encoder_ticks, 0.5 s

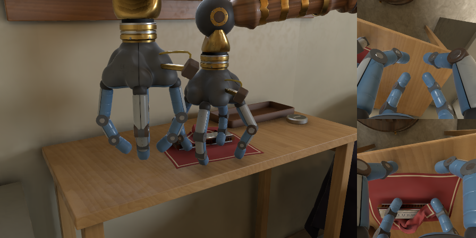R joints -18 30 -74 70 29 -80 28, 351 268 785, 0 0 -100, 56 83 0, 100, tips 0 -60 179, 60 0 179, 0 59 179, -60 0 179. L joints -48 -56 36 122 30 -74 12, 241 430 850, 0 0 -100, -100 9 0, 44, tips 0 32 178, 32 0 179, 0 -32 179, -31 0 179. Torso joints 579. Base. Camera -301 459 1059, 94 -16 -29, -17 -98 -1
1844,2385,1210,2845,2373,1137,2366,100,0,-60,179,60,0,179,0,59,179,-60,0,179,1497,1405,2456,3440,2393,1208,2186,44,0,32,178,32,0,179,0,-32,179,-31,0,179,579,0,0,2048

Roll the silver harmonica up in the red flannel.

1842,2388,1213,2839,2375,1140,2362,100,0,-60,179,60,0,179,0,60,179,-60,0,179,1497,1405,2457,3440,2393,1208,2186,44,0,32,178,32,0,179,0,-32,179,-31,0,179,579,0,0,2048
